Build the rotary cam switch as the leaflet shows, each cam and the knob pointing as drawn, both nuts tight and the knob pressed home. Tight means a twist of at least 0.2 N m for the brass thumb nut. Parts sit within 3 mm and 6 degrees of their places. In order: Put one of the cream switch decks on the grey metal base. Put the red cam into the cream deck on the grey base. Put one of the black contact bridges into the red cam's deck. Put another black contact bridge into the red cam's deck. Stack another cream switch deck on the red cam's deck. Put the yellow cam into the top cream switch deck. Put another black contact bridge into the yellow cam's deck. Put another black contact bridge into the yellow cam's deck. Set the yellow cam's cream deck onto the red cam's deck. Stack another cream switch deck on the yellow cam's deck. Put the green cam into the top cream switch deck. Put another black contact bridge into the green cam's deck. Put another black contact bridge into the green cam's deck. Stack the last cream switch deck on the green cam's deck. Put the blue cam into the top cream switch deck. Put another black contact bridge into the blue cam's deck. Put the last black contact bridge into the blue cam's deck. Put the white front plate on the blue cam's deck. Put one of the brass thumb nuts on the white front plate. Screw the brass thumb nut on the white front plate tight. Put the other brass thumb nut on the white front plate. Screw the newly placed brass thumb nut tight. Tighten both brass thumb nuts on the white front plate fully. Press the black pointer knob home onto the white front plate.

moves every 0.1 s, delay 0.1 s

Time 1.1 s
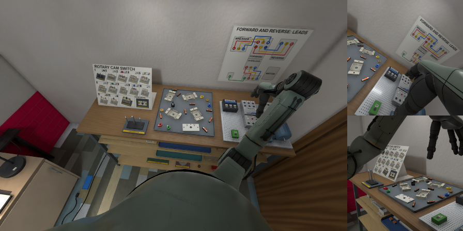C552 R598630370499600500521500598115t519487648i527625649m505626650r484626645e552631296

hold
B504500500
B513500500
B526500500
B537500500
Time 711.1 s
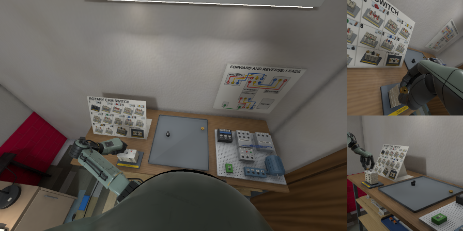C552 R409709343499600501579500562017t520538648i530573650m508575650r486551568e458652271

hold
R500497500
hold
R499497500500500500500
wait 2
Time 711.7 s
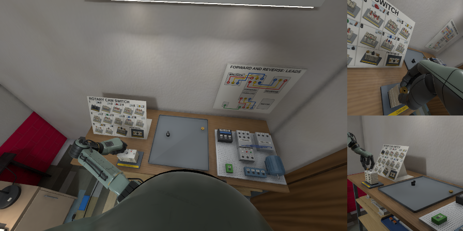C552 R409709343499600501579500562017t520538648i530573650m508575650r486551568e458652271

R500496500
R499495500
hold
hold
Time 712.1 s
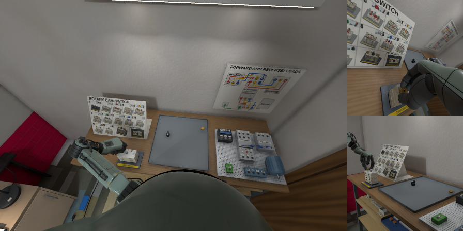C552 R409708343499600501579500562017t521539648i530573650m508575650r486551568e458652271

R500497499
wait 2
R500499499
R500500499t500509497i499495498m500493497
R500500499t500503499i500498499m500498499
Rt500499500i500501500m500501500
hold
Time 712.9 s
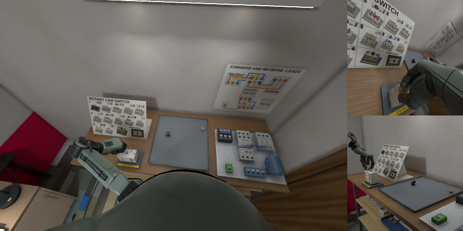C552 R409708343499600501579500562018t521538648i530574650m508576650r486551568e458652271

Rt500499500i500501500m500501500
R500500500t500499500i500501500
Rt500497500i500503500m500503500
Rt500495500i500506500m500505499r500499503
Rt499496500i500505500r500498507
Rm500502500r500497508
R500500500500499500500r500498508
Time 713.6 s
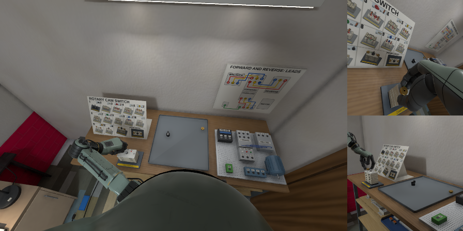C552 R409708343499600501579500562029t521533648i530580650m508581650r486550571e458652272

R500500500500495500500m500499500
R501500499500491500500i500499500r500500503
R501499499500489500500t499499501r500500502
R500500499500488500500
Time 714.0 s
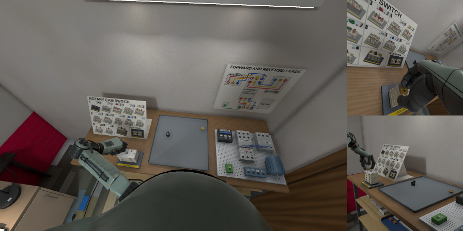C552 R409708343499600501574500567030t520532648i530581650m508581650r487548578e460653270

R500500500500488500500
R501500500500488500500
R501499500500487500500
R500499499500486500500
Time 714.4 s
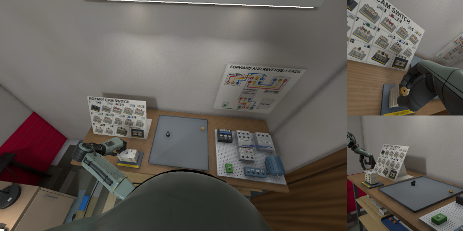C552 R409708343499600500560500580030t519531649i530580650m508581650r487548580e464656267

R500500499500486501500
R501500500500486501500
R501499500501485500500
R500500500501484500500
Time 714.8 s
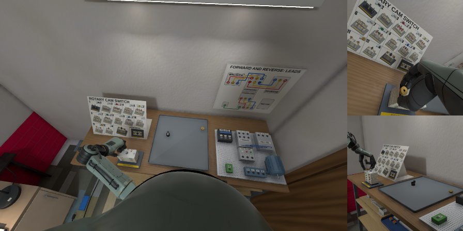C552 R409708343499600500541501591030t519531649i530580650m508581650r487548580e470658264

R500500500500484501500
R501500499500484501500
R501500499500484500500
R501500500500484500500
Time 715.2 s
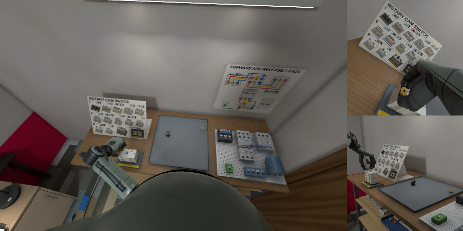C552 R409708343499600500517500599030t519531649i530580650m508581650r487548580e476661260

R501499500500484501500
R501499500500483501500
R500500500500483500500
R501500500500483500500
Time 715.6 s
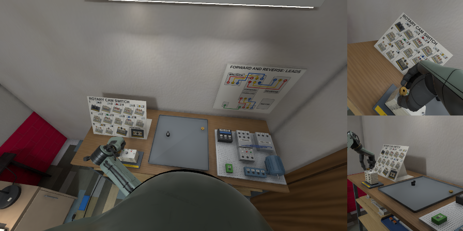C552 R409708343499600499491501600030t519531649i530580650m508581650r487548580e481662258

R501500500500482501500
R500500500500482501500
R500500500500482500500
R501499500500482500500
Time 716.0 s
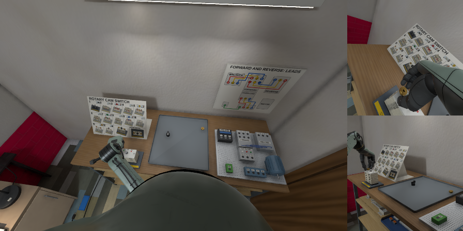C552 R409708343499600499464501593030t519531649i530580650m508581650r487548580e485663256

R501500500500482500500
R500500500500482501500
R501500500500482501500
R501500500500482500500
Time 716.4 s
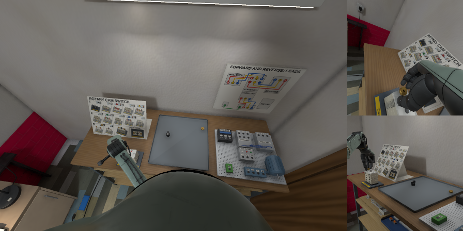C552 R409708343499600499437500578030t519531649i530580650m508581650r487548580e487663257

R500500500500481500500
R500500501500481500500
R501500501499482500500
R501500500499482500500
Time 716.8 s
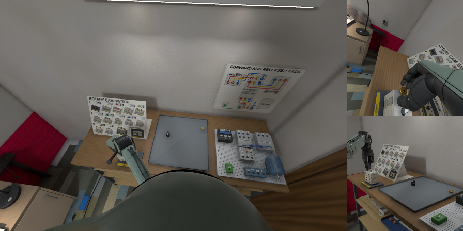C552 R409708343500600499419500559030t519531649i530580650m508581650r487548580e486663260

R500500501500481500500
R500500500500481500500
R501500500499482500500
R500500501499482500500
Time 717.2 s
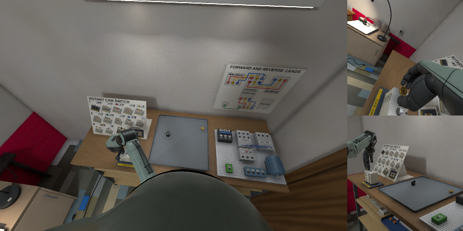C552 R409708343500600499406501533030t519531649i530580650m508581650r487548580e485661265

R500500501500482500500
R500499500500482501500
R501500500499483500500
R500500501499483500500
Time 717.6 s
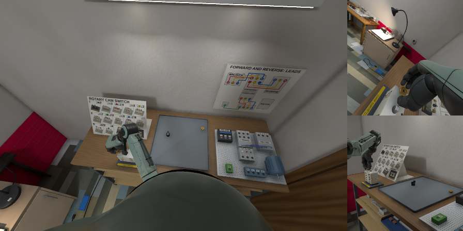C552 R409708343500600499400500506030t519531649i530580650m508581650r487548580e482659271

R500500501500483500500
R500500501500483500500
R500500500499483500500
R500500500500483500500
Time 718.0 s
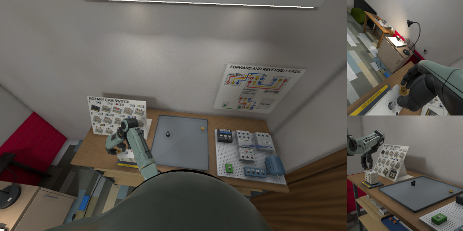C552 R409708343500600499402500479030t519531649i530580650m508581650r487548580e479656279

R500500500500484500500
R500500501500484499500
R500500501500484499500
R500500500499485500500
